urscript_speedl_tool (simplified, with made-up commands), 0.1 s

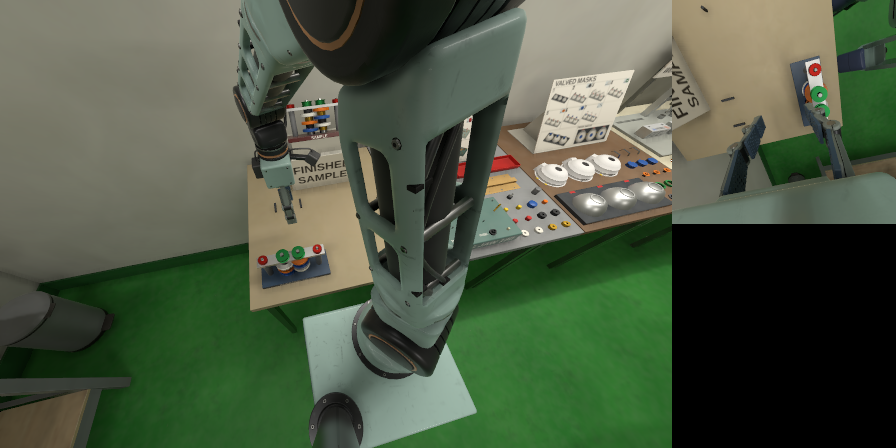R -128 483 382, 1 100 -1, 24 -1 -97, 70. Base. Camera 708, 0 83 56, 100 0 0

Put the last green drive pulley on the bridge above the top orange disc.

halt
